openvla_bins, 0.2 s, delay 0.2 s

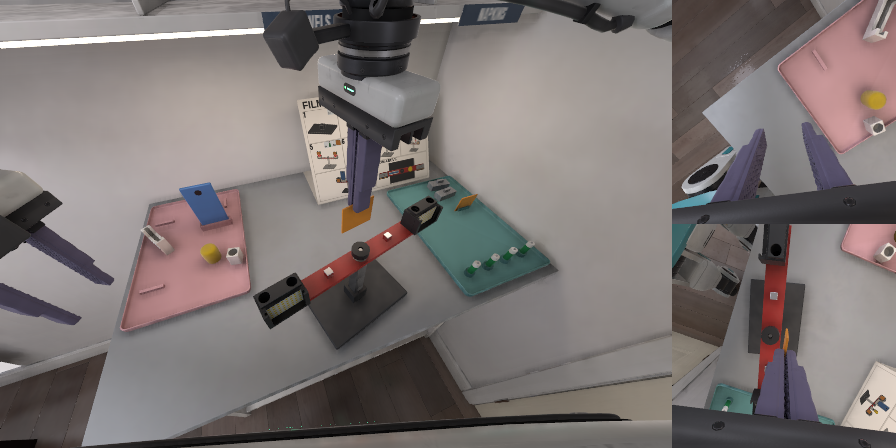R 34 -35 331, 0 66 75, -54 -63 56, 2. L -352 100 311, 0 67 74, 14 -74 66, 45. Base. Head -3 48. Camera 1355, 0 -67 -74

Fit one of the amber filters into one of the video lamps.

114 143 113 129 128 126 7 128 128 128 128 128 128 91 128 128 128 128 128
